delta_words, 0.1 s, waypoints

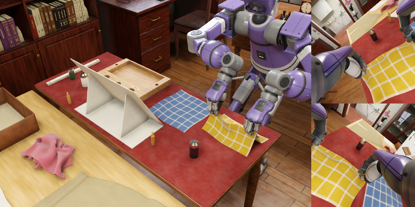R 219 854 1091, 0 100 -1, -74 0 -67, 0, tips 15 38 123, 23 50 125, 7 51 124, -10 43 56. L 340 854 963, 0 100 0, 74 0 67, 0, tips 16 -42 122, 23 -57 124, 6 -54 124, -10 -43 56. Base. Camera 935, -3 59 81, 100 5 0

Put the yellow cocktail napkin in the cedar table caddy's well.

R right 1 up 46 tipaway 0t500505498i499497499m500498499r500500500 L up 47 tipaway 0t500498500i500500500m500501499r500500500 B500500500
